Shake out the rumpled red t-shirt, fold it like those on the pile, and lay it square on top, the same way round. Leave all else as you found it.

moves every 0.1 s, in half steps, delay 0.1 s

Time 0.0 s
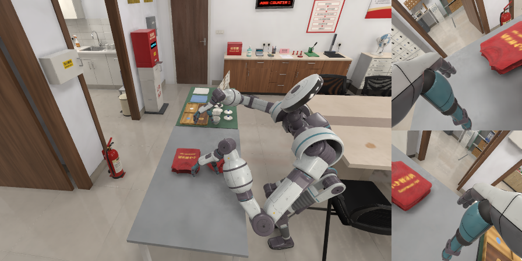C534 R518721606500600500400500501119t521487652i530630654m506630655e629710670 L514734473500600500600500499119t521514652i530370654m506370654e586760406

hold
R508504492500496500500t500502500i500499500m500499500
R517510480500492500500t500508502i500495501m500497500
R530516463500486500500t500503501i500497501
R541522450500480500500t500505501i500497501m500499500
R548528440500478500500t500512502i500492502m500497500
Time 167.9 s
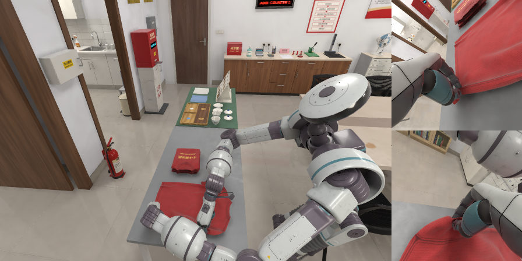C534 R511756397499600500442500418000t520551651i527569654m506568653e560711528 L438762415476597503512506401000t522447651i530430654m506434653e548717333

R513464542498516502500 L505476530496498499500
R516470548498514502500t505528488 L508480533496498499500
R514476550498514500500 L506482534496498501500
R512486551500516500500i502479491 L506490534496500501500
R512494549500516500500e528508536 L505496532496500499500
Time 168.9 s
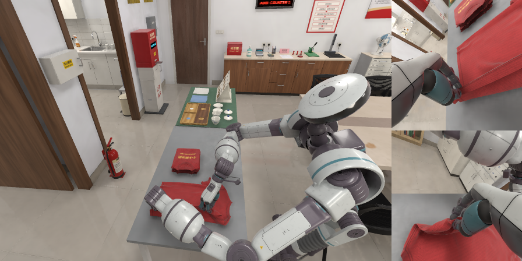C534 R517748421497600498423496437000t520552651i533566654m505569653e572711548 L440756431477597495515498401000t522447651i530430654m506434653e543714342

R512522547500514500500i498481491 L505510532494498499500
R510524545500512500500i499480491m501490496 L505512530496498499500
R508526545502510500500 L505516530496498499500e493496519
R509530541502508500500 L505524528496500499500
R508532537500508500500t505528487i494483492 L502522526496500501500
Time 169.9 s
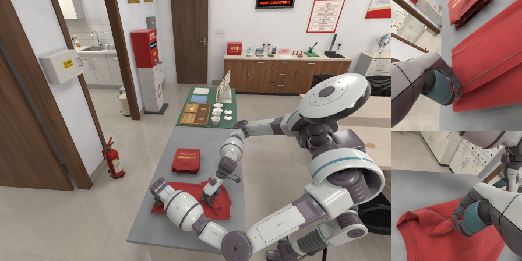C534 R521761441496600499414496450000t517553651i529565653m505570654e588714562 L442763443478597487517491402000t522447651i530430654m506434653e540715352

R500500500
Rm502487494
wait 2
R502502498 L500502498
R503504495 L499502496
R505506491 L499504494
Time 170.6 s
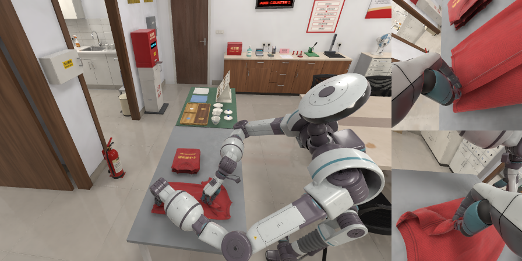C534 R521761440496600499414496450000t515552651i526566653m506571655e588714562 L442764443478597487517491402000t522447651i530430654m506434653e540715351

R504506489 L499504492
R506508489 L501506492
R508508488 L499504492
R508508488498500498500 L499504492
R506508489 L498504490
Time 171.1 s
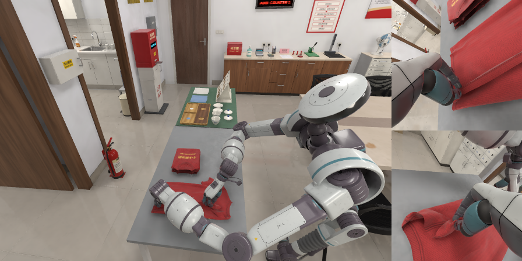C534 R522763438497600499414496450000t515552651i526566653m506571655e587716560 L442765441478597487517491402000t522447651i530430654m506434653e541715350

R506510489 L498506490
R508510488 L499506492
R507508493 L499504494
R505506495 L499502494
hold
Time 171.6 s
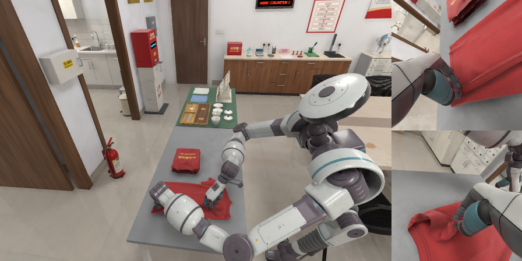C534 R524765435497600498413496450000t515552651i526566653m506571655e587718558 L442766439478597487517491402000t522447651i530430654m506434653e541716349

hold
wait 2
R497490494500498500500 L499496496
R494480487500496500500 L499490492502500502500
R488468480500492500500 L498482486504500501500t501489496i499510497m500502499
R484462474500488500500 L497482482506502501500t502486495i499512496m500503499
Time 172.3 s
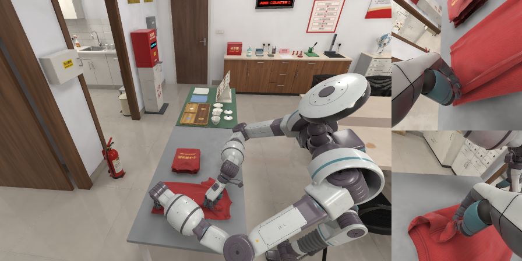C534 R523763433497600498415496448000t515552651i526566653m506571655e586718558 L442764438477597488517492402000t522447651i530430654m506434653e542715348

R481460471500486500500 L497482480506502501500t501489496i500510496m500502499
R483466468500488500500 L496484478506502501500t502485495i500512496m501503499
R482472466500488500500 L496486476506502501500t501490497i500509497m500501500
R482478466500486500500 L496488476506502501500
R484486466500486500500 L496494478t501489496i499510496
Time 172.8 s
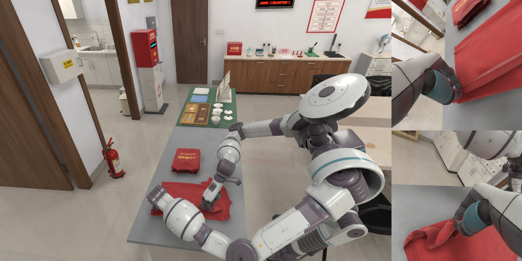C534 R519754425497600498421497439000t515552651i526566653m506571655e577713553 L441760433476597494515497401000t522447652i530430654m506435653e543715343

R486492464500486500500 L496498476504502501500m500502499
R484498464500486500500 L496502474506502499500
R485500460500486498500 L497504470506502499500
R485506458502486498500 L495504468
R484506454502486498500 L495506468504502501500
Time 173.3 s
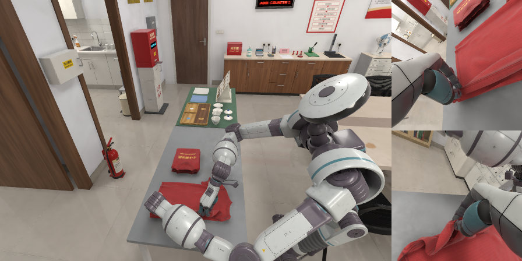C534 R515753415498600498429498429000t515552651i526566653m506571655e570710545 L440760426476597499514502401000t521447652i529430654m506435653e545716339

R487508456502486498500 L495506468
R487510458502486498500 L495510470504500501500
R487514460500486500500 L495510472504500501500
R488518464500488500500 L498512474
R490526467500490500500 L498514476502500500500
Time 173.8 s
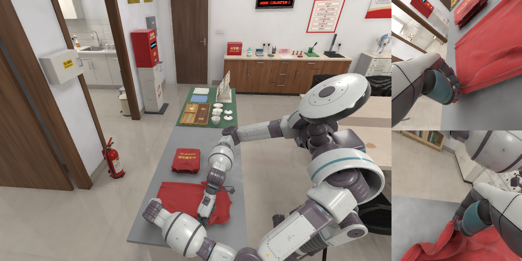C534 R512756404500600500439500421000t515552651i526566653m506571655e563709535 L439762418475597502513506401000t521447652i529430654m506435653e548717335

R491530469500492500500e495518470 L496516478502500500500
R494528475498494500500 L497516484
R495522485 L498510490
R499512492 L499506494
L500502498
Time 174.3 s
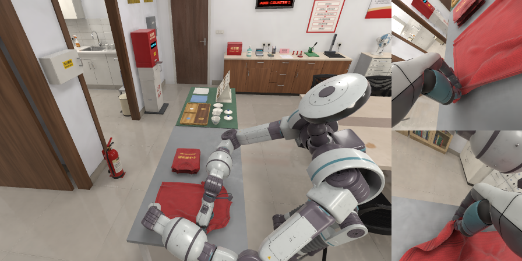C534 R510762398500600500443500418000t515552651i526566653m506571655e561712528 L438765414475597503513507401000t521447652i529430654m506435653e550719333

R500500500500498502500
hold
hold
hold
R501492506500502500500 L501496504
R502486512 L501492508
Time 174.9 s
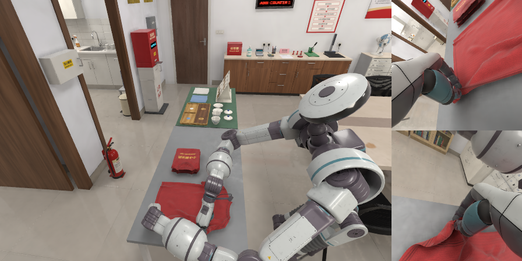C534 R510762398499600500444499417000t515552651i526566653m506571655e561713528 L438765414475597503513506401000t521447652i529430654m506435653e550719333

R503478520500504500500 L502486514498500500500
R504476526498506500500 L503484518496500499500
R505476532498508500500 L502484522494502499500e485484507
R506482534500506500500 L502488522494502499500
R508486535500506500500 L502492522494500499500
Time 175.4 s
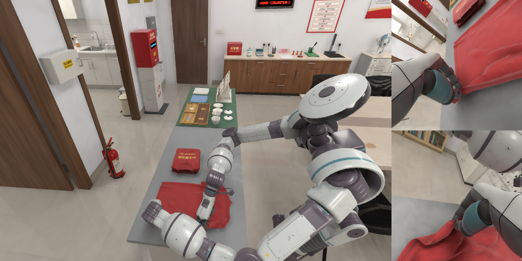C534 R511757404499600499439498421000t515552651i526566653m506571655e563711534 L439762418476597500512503401000t521447652i529430654m506435653e548717334

R508488537498508500500 L502494522494498499500
R510492537496508501500 L504494526494498499500
R511494539498508502500 L504496526494498499500
R511494539498508502500 L504498526494498499500
R509496539498508502500 L504500524494498499500
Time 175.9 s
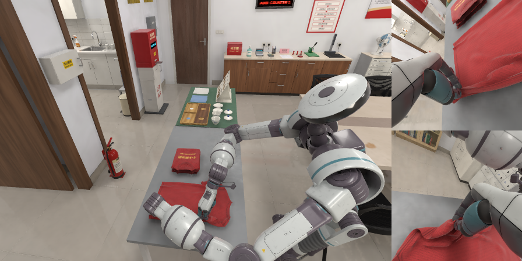C534 R513754414497600497434496425000t515552651i526566653m506571655e568711543 L440761424477597494514498401000t521447652i529430654m506435653e545715338

R508502537498508500500 L504500524494500501500
R508506535498510500500 L502502522494500501500
R508512535498510500500 L501504520494498499500
R510518535500508502500 L503508520
R508520533500508502500 L503510518496498499500
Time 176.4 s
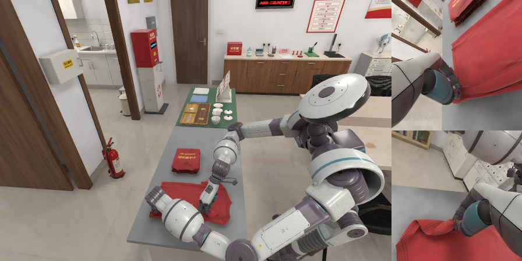C534 R515756423496600495428494431000t515552651i526566653m506571655e575712551 L440761430477597489515492401000t521447652i529430654m506435653e542714342

R509522529498508502500 L503510518494498499500
R507524529498506502500 L503508518
R509524527498506502500 L503512518494500501500
R508522521 L502512514
R504518513500502500500 L502508510496500499500
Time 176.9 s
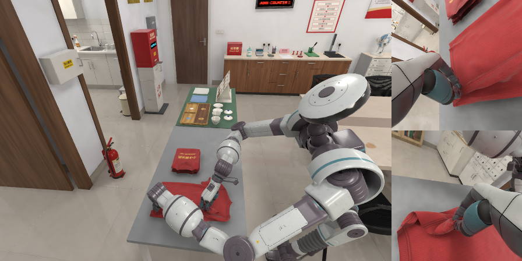C534 R517762431494600495424492435000t515552651i526566653m506571655e583714557 L441764434478596484516487402000t521447652i529430654m506435653e541714346

R501510506500502500500
L498500502500500500500
hold
hold
hold
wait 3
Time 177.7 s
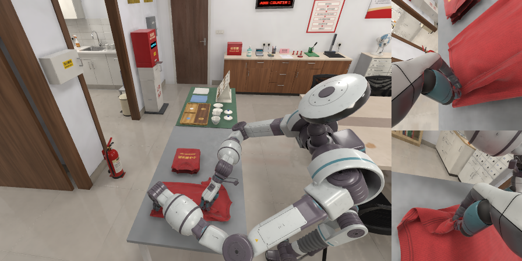C534 R517763432494600495423492436000t515552651i526566653m506571655e585715558 L441765435478596483516487402000t521447652i529430654m506435653e541714348

R501506506 L503506504
R502512510498500502500 L505512507
R502512510t509519492i503486494m501491495 L505512507t501494498i500507498m500499500
R503506508t507505499i503496498m500495498 L501506506t500502500i500504499m500497501
R505502505t506491502i502507501m500502500 L499502506t500510501i500497500m500492501
R507502505t505493502i501505501m500500499 L499502508t500507501i501500500m500496501
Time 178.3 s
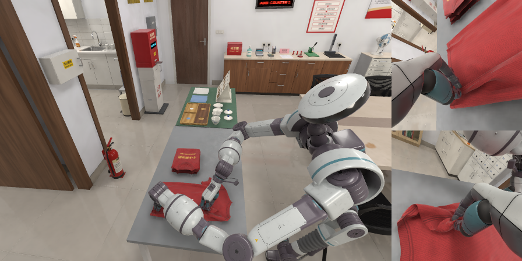C534 R518765434493600494424491436000t517552651i529566653m506571655e587716560 L442767436478596483516487402000t521447652i530430655m506434653e541715349

R507500505t505489502i501509501m500504500 L500500510t500510501i500496500m500495500
R505498507t502495501i501504501m500502500 L500498510t500504501m500498501
R505494507t500495500i500505500m500504500 L502494510t500506500i500495500m500495500
R507488505t499499500i500501500m500501500 L502488510t500501500i500498500m500498500
R505478505t499496500i500504500m500504500 L502478510t500504500i500496500m500495500
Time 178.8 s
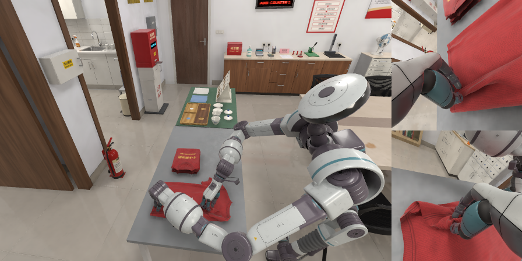C534 R519765435493600494424490436013t522541653i530575655m506574654e588716562 L441767439478596483516487402012t521458653i530426654m505427654e540715351

R505468507t500499500i500501500m500502500 L502468510t500501500i500499500m500498500
R504452512t500496500i500504500m500505500 L506456513502496500500t500505500i500495500m500495500
R505440517t500499500i500501500m500501500 L511448514506494501500t500502500i500498500m500499500e496486488
R508434533t500496500i500504500m500504500 L516442522509492503500t500505500i500495500m500496500
R510436549t500499500i500501500m500501500 L518442525511490502500t500502500i500498500m500498500
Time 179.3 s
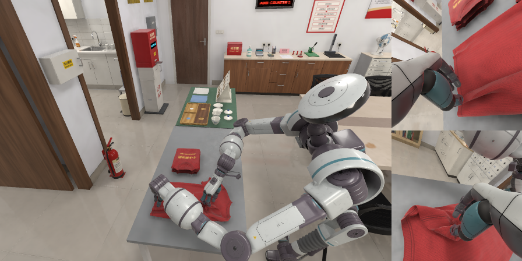C534 R521755438492600494424490436021t521537653i530579654m506579654e588711565 L443757442478596485518488402021t521463653i530421654m505421654e539712350

R514452561t500495500i500505500m500504500 L522456533508490501500t500505500i500495500m500495500
R512468561t500493500i500507500m500507500 L519470531506490499500t501507500i500493500m500493500
R507486541t500490500i500509500m500509500 L512486522t501509500i500491500m500491500
Rt500493500i500507500m500507500 L503496508i500494500
hold
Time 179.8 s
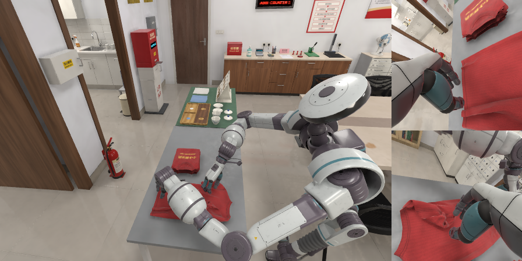C534 R523744451492599494424490436036t521530653i530586655m506586654e595701576 L447747449478597489526495403037t521471653i530413654m505413654e539712350

Lt500501500
hold
hold
hold
R500500502 L500500502
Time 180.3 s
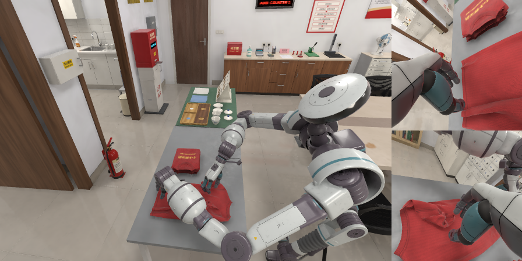C534 R523744451493600494424491436043t521526653i530590655m506590654e595701576 L447747449478597489526495403044t522474653i530410654m505410654e539712350

hold
hold
hold
R498504488500498500500i500499500
R494510477502496498500t500502500m500498500
R490518465504494497500t500504500m500499500
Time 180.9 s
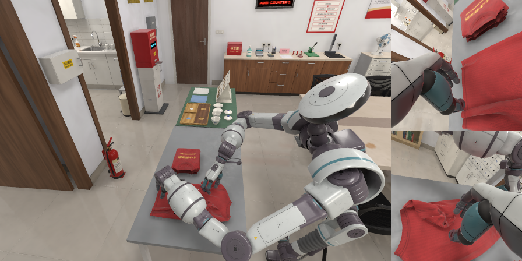C534 R523744450493600494424491435043t521526653i530590655m506590654e595701575 L447747449478597489526495403044t522474653i530410654m505410654e539712350

R485522458504492497500t501509499i500496500m500498500
R485528458504490497500t500502500i500497500m500498500
R488530464502490498500t500506499i500496500m500497500
R491532469502490498500t500498500i500499500m500499500
R492534475504490497500t500501500i500499500
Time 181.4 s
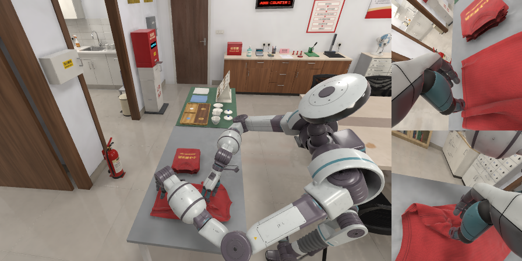C534 R520751440496600496429495430033t521533653i530586655m506587654e586705567 L447747449478597489526495403044t522474653i530410654m505410654e539712350

R492536479504492497500t500505499i500495499m500498499
R491540483502494498500t500498500i499500500m501500500
R494544487502494498500t500503500i500497500m500498500
R496546490504494497500t500497501i500502501
R497540494
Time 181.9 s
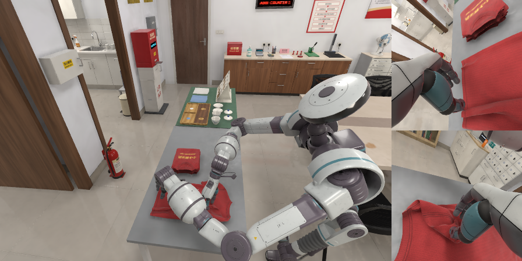C534 R518761436499600499434499425030t521534653i530583654m506585654e583708561 L447747449478597489526495403044t522474653i530410654m505410654e539712350

R497530496502496500500i500501500
R498516500
R500506500t500499500
hold
hold
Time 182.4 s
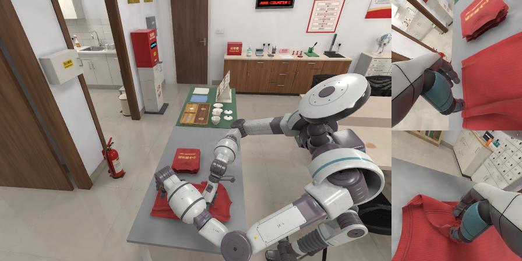C534 R518767435499600501436500423032t521532653i530584655m506585654e582710559 L447747449478597489526495403044t522474653i530410654m505410654e539712350

hold
hold
R500500498
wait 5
Rt500503500i500498500m500497500
Rt501511498i500493499
Rt502522494i500486496m500494498
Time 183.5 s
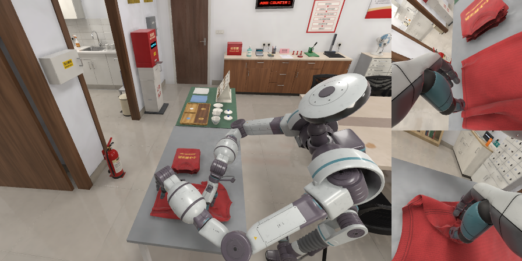C534 R518767435499600500436500423030t521533653i530583655m506583654e582710559 L447747449478597489526495403044t522474653i530410654m505410654e539712350

Rt503527491i500482494m500492497
Rt502523492i500485495m500491497
Rt501512496i500492498
Rt501514495i499489497m501495499
hold
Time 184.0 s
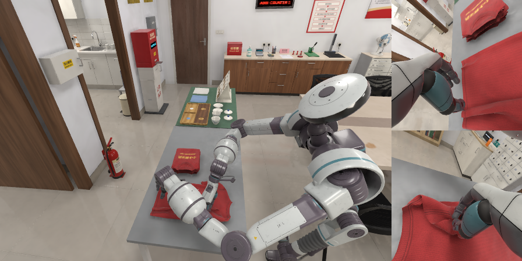C534 R518767435499600500436500423000t523554648i530571652m506573651e582710559 L447747449478597489526495403044t522474653i530410654m505410654e539712350

Rt502515494i499486496m500496500
Rt502514495i500487496m500496500
Rt503517493i500484494m500495499
Rt503518493i500484494m500495499
Rt503520492i500482493m500494498
Rt503520491
Rt503521491i499481493m500494498
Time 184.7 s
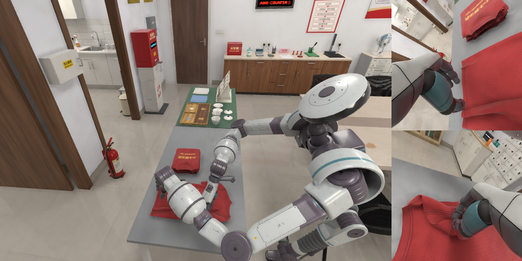C534 R518767435499600500436500423000t522555649i530571653m506569652e582710559 L447747449478597489526495403044t522474653i530410654m505410654e539712350

Rm501493498
Ri498481492
Rt503522490i498480492m501493497
Rm500492497
hold
Rt503523489i498480491
Rt504524489
Ri499479491m501492496
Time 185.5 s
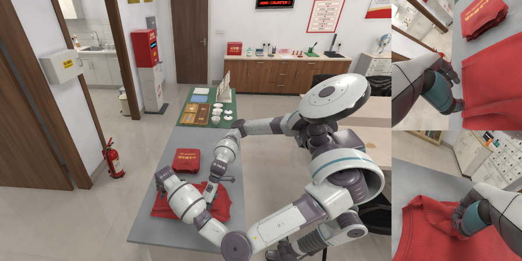C534 R518767435499600500436500423000t521554650i529569654m506568653e582710559 L447747449478597489526495403044t522474653i530410654m505410654e539712350

hold
Rt505524489
R500496500
R500490502498502500500
R501484508498504500500
R504482512496506501500
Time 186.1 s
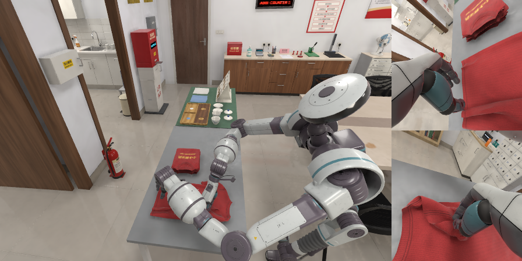C534 R518765435499600500435499424000t520554650i527569654m506568653e582710560 L447747449478597489526495403044t522474653i530410654m505410654e539712350

R506480513496508503500
R507484515496508503500
R507488517496508503500
R507492519496510503500
R509496519498512502500
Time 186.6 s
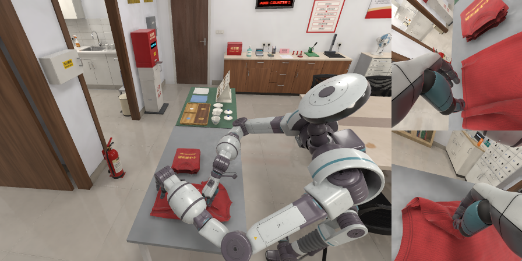C534 R519761439497600497430496429000t520554650i527569654m506568653e586710564 L447747449478597489526495403044t522474653i530410654m505410654e539712350

R510498521498512502500
R510500521498510502500
R507500517498508502500
R504500512
R503500506500502500500
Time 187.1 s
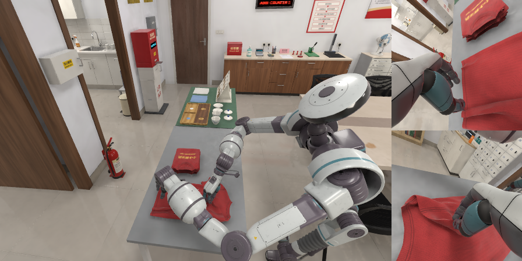C534 R521761444495600495424493435000t520554650i527569654m506568653e592711568 L447747449478597489526495403044t522474653i530410654m505410654e539712350

hold
hold
hold
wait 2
R507508507498506502500
R514514514496514503500
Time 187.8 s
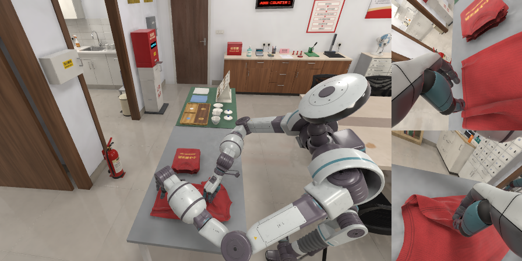C534 R521761444495600495424493436000t520554650i527569654m506568653e593711568 L447747449478597489526495403044t522474653i530410654m505410654e539712350

R519520519497516505500
R515522520497514505500
R511522514
R506518509
R503512506t504516494i502485494m500495498
